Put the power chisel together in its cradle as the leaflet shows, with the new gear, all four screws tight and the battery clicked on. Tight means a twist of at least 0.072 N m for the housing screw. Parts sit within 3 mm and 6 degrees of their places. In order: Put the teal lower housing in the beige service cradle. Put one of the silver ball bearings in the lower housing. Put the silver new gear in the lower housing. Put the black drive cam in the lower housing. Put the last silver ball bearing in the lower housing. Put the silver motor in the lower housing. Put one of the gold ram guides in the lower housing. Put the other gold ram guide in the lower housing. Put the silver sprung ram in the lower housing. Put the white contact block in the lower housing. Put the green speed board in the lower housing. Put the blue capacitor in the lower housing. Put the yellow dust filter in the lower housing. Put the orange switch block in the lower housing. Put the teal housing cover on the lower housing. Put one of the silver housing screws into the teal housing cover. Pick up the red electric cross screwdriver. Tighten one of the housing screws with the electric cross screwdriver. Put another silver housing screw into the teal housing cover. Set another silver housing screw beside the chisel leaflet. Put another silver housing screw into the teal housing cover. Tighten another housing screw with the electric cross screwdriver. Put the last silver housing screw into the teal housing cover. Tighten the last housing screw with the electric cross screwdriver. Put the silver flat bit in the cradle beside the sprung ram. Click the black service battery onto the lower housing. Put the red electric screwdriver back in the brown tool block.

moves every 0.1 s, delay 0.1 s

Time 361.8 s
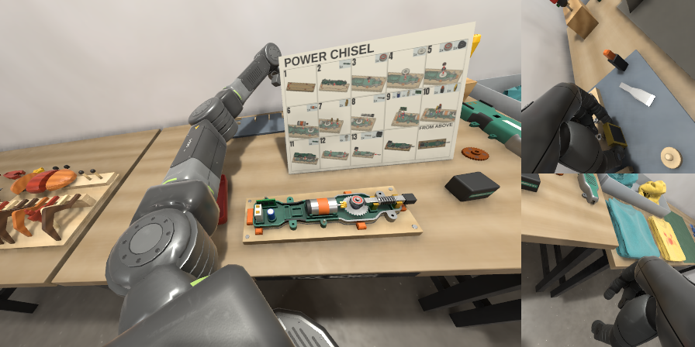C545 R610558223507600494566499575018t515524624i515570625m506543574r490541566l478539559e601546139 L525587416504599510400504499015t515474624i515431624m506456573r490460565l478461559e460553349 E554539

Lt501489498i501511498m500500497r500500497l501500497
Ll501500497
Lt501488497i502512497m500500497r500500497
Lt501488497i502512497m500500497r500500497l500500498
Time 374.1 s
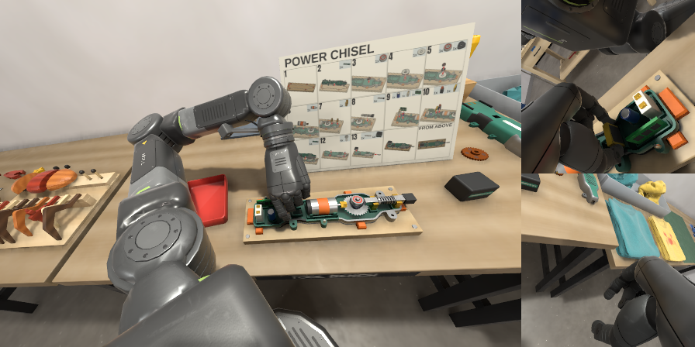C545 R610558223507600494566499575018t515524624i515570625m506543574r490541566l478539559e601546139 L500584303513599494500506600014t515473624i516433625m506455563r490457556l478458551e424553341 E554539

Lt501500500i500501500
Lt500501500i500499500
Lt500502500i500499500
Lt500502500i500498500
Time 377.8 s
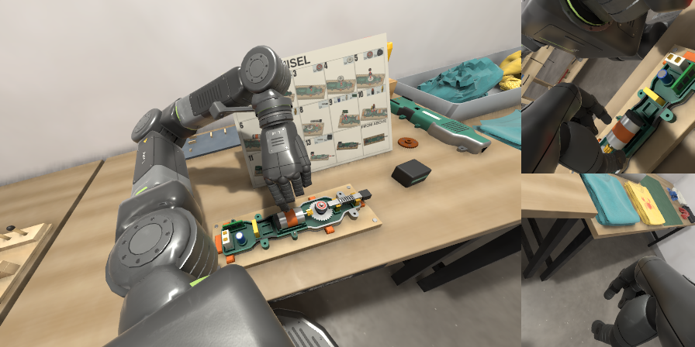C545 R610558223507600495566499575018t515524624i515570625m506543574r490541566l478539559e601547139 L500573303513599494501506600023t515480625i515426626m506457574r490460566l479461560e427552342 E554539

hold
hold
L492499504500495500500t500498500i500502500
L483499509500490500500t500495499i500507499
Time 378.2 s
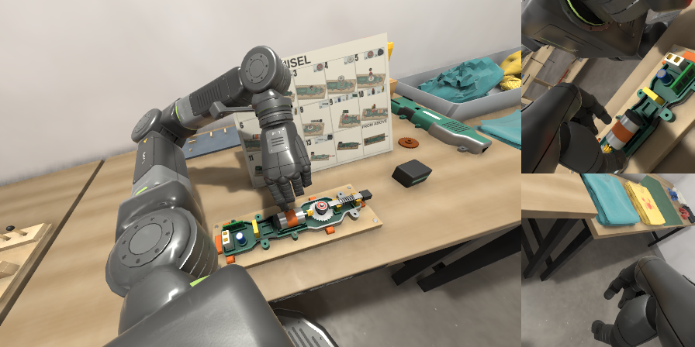C545 R610558223507600494566499575018t515524624i515570625m506543574r490541566l478539559e601546139 L499573303513599494498506600023t515479625i515427626m506457574r490460566l479461560e425551341 E554539

L473498512499486501500t500498500i500504500
L468498513499483501500t500497499i500504499
L466498515499481501500t501492499i501508498m500500498r500500498l500499498
L467498516499481501500t501500500i500502500m500500501r500500501l500499500
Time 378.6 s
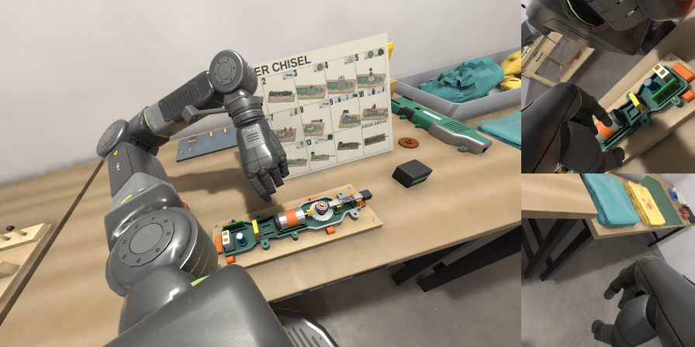C545 R610558223507600495566499575018t515524624i515570625m506543574r490541566l478539559e601547139 L485572310513599496471507596011t515473623i516435624m506457573r490460565l479461559e407551328 E554539

L467498517499481501500t500497499i500505499m500500499r500500499l500500499
L467498517499481501500t499503501i499495501m500500501r500500501l500500501e467502459
L467498517499481501500
L468498517499481501500
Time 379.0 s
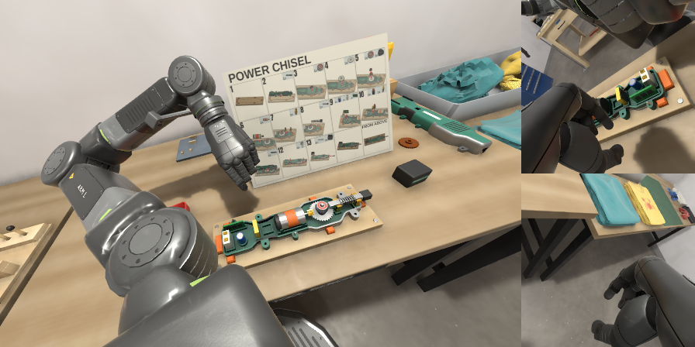C545 R610558223507600495566499575018t515524624i515570625m506543574r490541566l478539559e601547139 L473572316513599498449509586015t515475624i515433625m507457574r490460566l478461559e392551310 E554539

L469498517499481501500
L468498519499481501500
L472499527500481501500
L478500535501481500500
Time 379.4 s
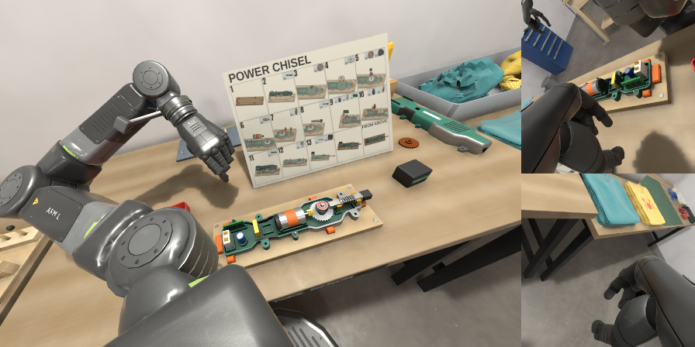C545 R610558223507600495566499575018t515524624i515570625m506543574r490541566l478539559e601547139 L459571327513599500425509566016t515475624i515431625m507457574r490460566l478461559e386551297 E554539

L482501541501482500500
L483501543501482500500
L484500543502481499500
L485499543502481499500
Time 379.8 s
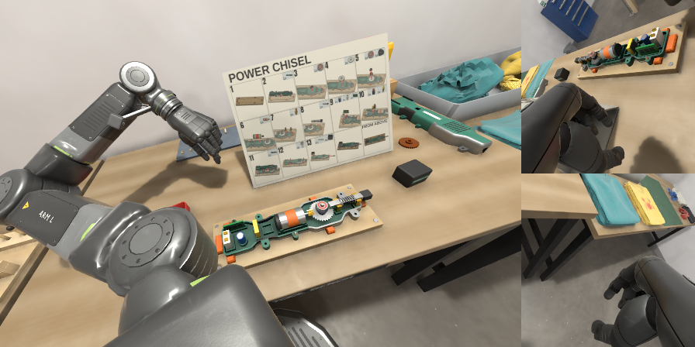C545 R610558223507600495566499575018t515524624i515570625m506543574r490541566l478539559e601547139 L452572342514599504412510547016t515475624i515431625m507457574r490460566l478461559e385550295 E554539

L485500544502481499500
L487500545502482499500
L497499547504486499500
L509498548505491500500
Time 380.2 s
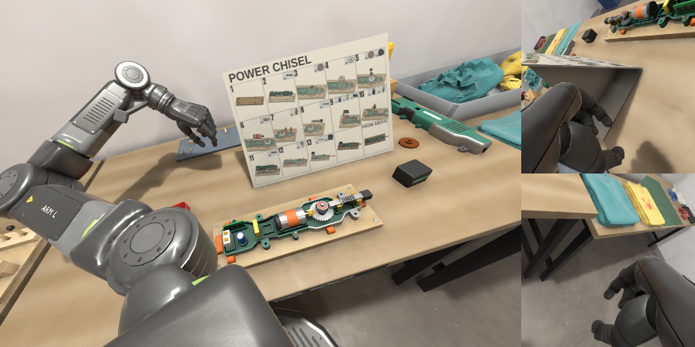C545 R610558223507600495566499575018t515524624i515570625m506543574r490541566l478539559e601547139 L446572361514599510403511524016t515475624i515431625m507457574r490460566l478461559e387549300 E554539

L519500548506496500500
L524502548507499500500
L527504549508501501500
L529504547507502501500
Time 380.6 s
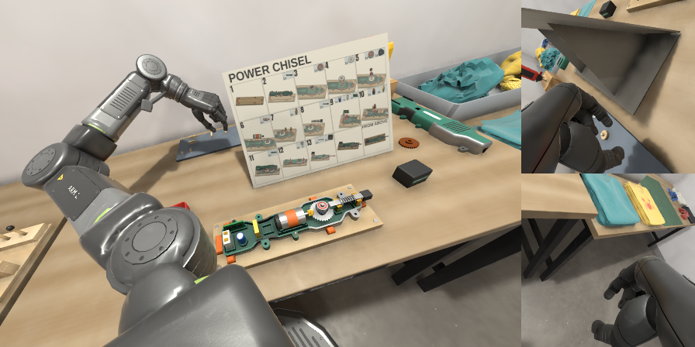C545 R610558223507600494566499575018t515524624i515570625m506543574r490541566l478539559e601546139 L454573382513597519403509521016t515475624i515431625m507457574r490460566l478461559e395549315 E554539

L534502538507507500500
L540500528507512500500
L542499517506516501500
L541499509505518501500
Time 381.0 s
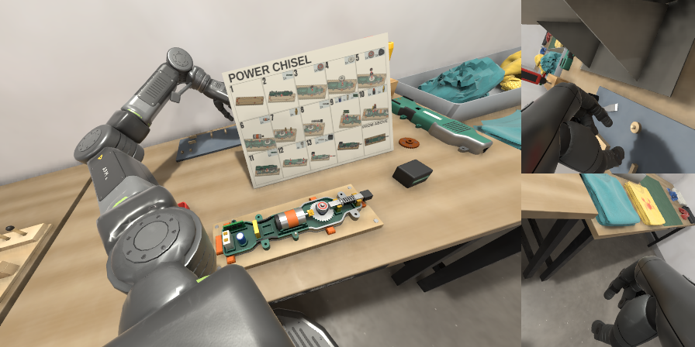C545 R610558223507600494566499575018t515524624i515570625m506543574r490541566l478539559e601546139 L469574395516596525407506536016t515475624i515431625m507457574r490460566l478461559e409550329 E554539

L540501505505519501500
L542502505504519501500
L545503506504518501500
L548503507503517501500
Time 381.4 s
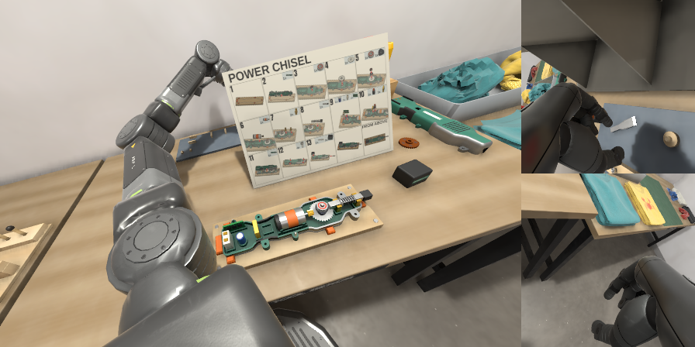C545 R610558223507600494566499575018t515524624i515570625m506543574r490541566l478539559e601546139 L486575398521594525420502560016t515475624i515431625m507457574r490460566l478461559e424552340 E554539

L553502506502515501500e552499521
L553500505501512501500
L540499503501508500500
L526500500501505500500
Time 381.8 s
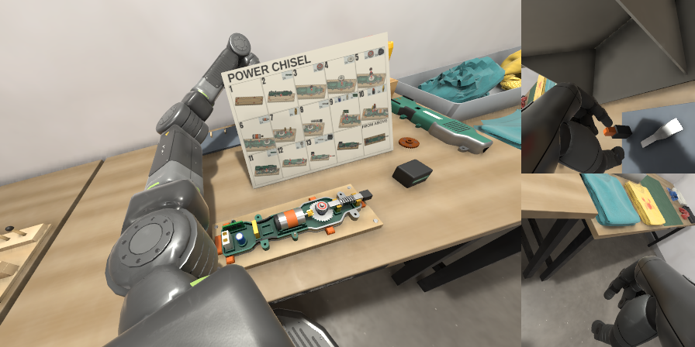C545 R610558223507600494566500575018t515524624i515570625m506543574r490541566l478539559e601546139 L506577401524594522432500573016t515475624i515431625m507457574r490460566l478461559e444552348 E554539

L510499499
L502498499
hold
hold
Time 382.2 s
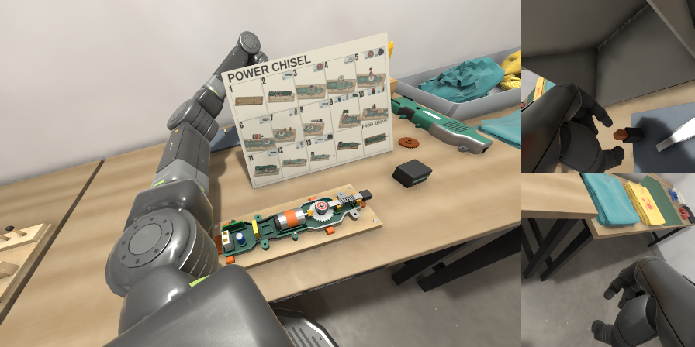C545 R610558223507600494566499575018t515524624i515570625m506543574r490541566l478539559e601546139 L509577401525594523433500574016t515475624i515431625m507457574r490460566l478461559e447552348 E554539

hold
hold
hold
L500498498
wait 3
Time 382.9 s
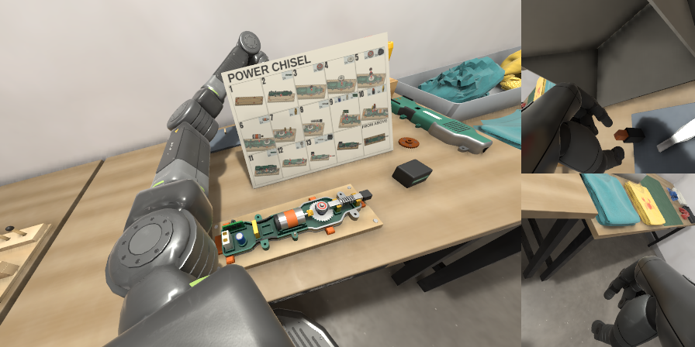C545 R610558223507600494566499575018t515524624i515570625m506543574r490541566l478539559e601546139 L509577401525594523433500574016t515475624i515431625m507457574r490460566l478461559e447552348 E554539

L500502499t500499500i500501500
L501506498
L502510498
L503513499500501500500
L502514499
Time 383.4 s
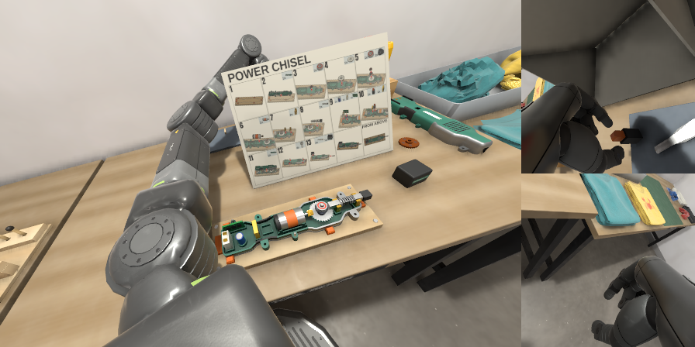C545 R610558223507600494566499575018t515524624i515570625m506543574r490541566l478539559e601546139 L510580401525594522433500574015t515475624i515432625m507457574r490460566l478461559e447553348 E554539

L502513499
L501510499
L501507499
hold
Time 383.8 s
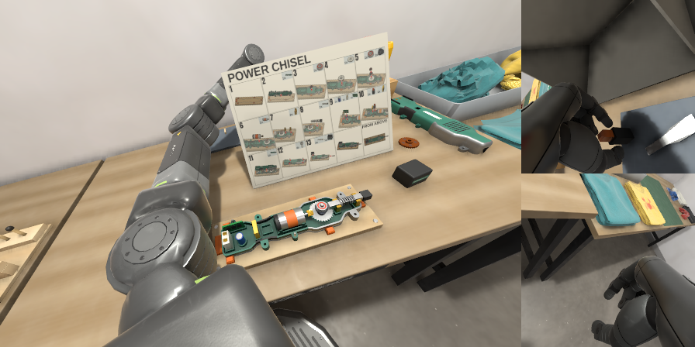C545 R610558223507600494566499575018t515524624i515570625m506543574r490541566l478539559e601546139 L511586401525594522434500575015t515474624i515432625m507457574r490460566l478461559e446555348 E554539

hold
Lm500500501
hold
Lt500497500i500503500
L498499499t500496499i500504499
L497499499t501491498i501509498m500499498r500500498l501500498
Lt501486496i502513496m500500497r500500497
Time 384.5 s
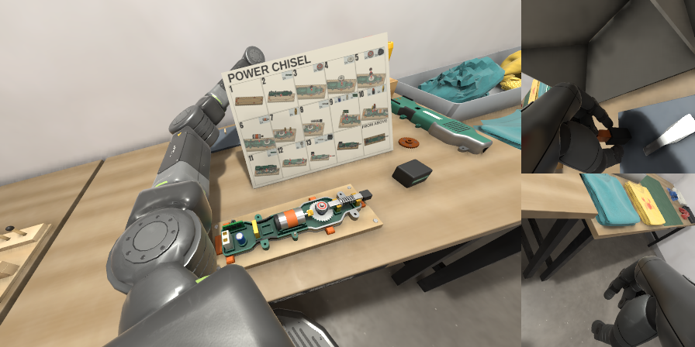C545 R610558223507600494566499575018t515524624i515570625m506543574r490541566l478539559e601546139 L510586401525594522434500575010t515471624i515435625m507457574r490460566l478461559e446555348 E554539

Lt501488497i502511497m500500497r500500497l501500497
Lt499505502i499495502m500500502r500500502l500500502
L499498499t499507502i498494502r500500502l500500502
Lt499507502i498494502r500500502
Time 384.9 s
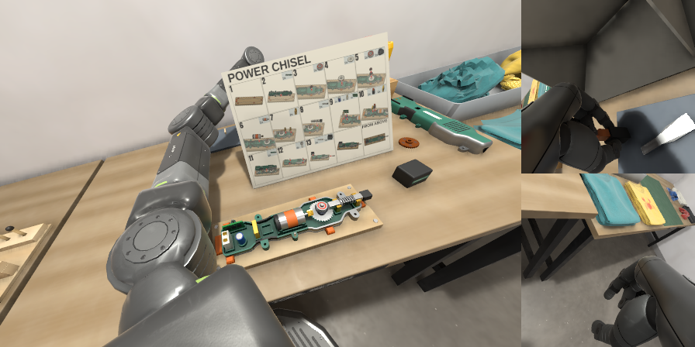C545 R610558223507600494566499575018t515524624i515570625m506543574r490541566l478539559e601546139 L510586401525594522434500575006t515468624i516437625m507457572r490460565l479461558e446555348 E554539

Lt500503500i500498500r500500501
Lt501495500i501505500m499500501
Lt501492499i501508499
hold
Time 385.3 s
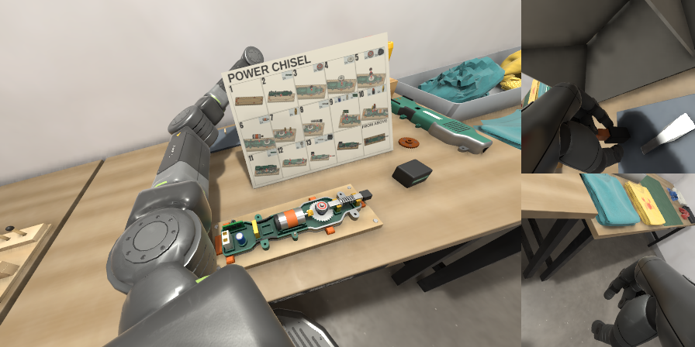C545 R610558223507600494566499575018t515524624i515570625m506543574r490541566l478539559e601546139 L510586401525594522434500575009t515470625i515436626m506457574r490460566l479461559e446555348 E554539

Lt500495500i500502500
Lt500498499i501504499
Lt500493497i501509497m500500498r500499498l500500499
Lt501488496i502515495m500500497r500500497l500500497
